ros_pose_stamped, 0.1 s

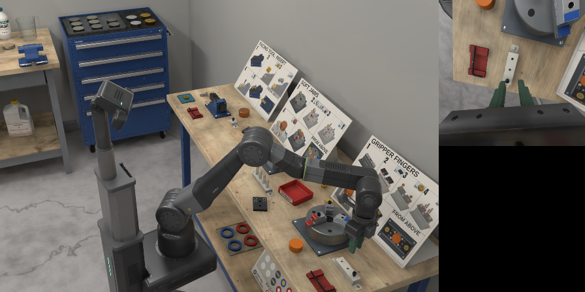R 447 -512 1027, 0 1 -100, 99 13 0, 24. Base. Camera -544 -1204 2168, 46 69 -56, 84 -54 1
pose: {position: {x: 0.4472, y: -0.5121, z: 1.0274}, orientation: {x: -0.658, y: -0.753, z: -0.002, w: 0.004}}
gripper: {position: 0.0241}
base: {forward: 0.0000, left: 0.0000, turn_left: 0.000}

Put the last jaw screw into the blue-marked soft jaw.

pose: {position: {x: 0.4348, y: -0.5376, z: 0.9923}, orientation: {x: -0.510, y: -0.860, z: -0.002, w: 0.001}}
base: {forward: 0.0000, left: -0.0002, turn_left: 0.000}
